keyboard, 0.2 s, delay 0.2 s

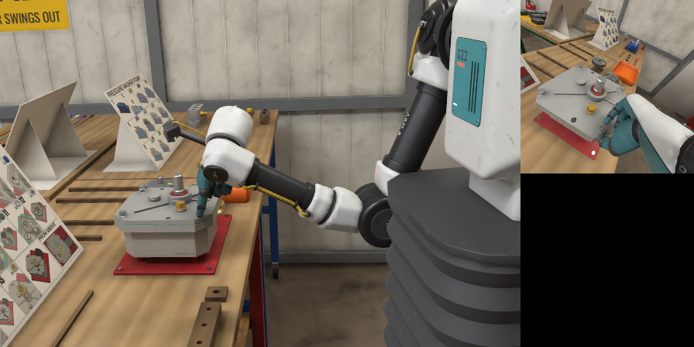R -140 423 1036, -30 95 -1, -3 0 100, 11, tips 15 29 124, 15 65 125, 6 43 74, -10 41 65, -22 39 60. Base. Camera 1442, -1 32 95, 100 4 0

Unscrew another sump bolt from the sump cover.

> q1 x6 thumb 0 3 0 index 0 -2 0
